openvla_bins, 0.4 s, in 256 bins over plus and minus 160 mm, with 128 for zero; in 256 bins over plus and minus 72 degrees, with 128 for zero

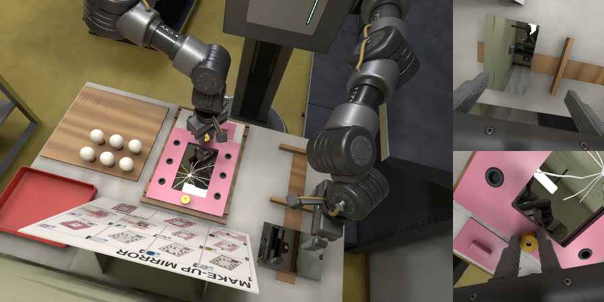R -63 -40 840, -10 47 88, -76 53 -37, 24. L 198 166 641, -11 47 88, 27 -84 48, 110. Base. Camera 767, 10 -47 -88

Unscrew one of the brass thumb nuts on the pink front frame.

128 127 128 136 89 55 0 128 128 128 128 128 128 255 128 128 128
